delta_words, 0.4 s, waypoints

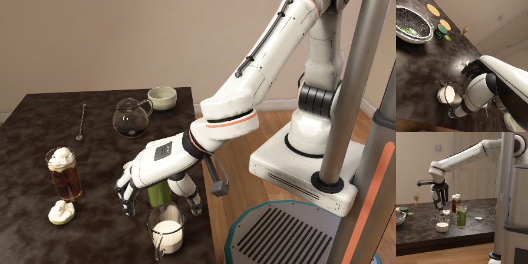R -81 528 512, 1 98 21, -100 0 5, 124, tips 22 -6 177, 30 139 178, 6 139 178, -18 140 173, -40 140 149. Camera 671, -1 54 84, 100 1 0

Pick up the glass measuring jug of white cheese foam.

R right 1 down 78 away 15 close 1t500500500i500500500m500500500r500500500
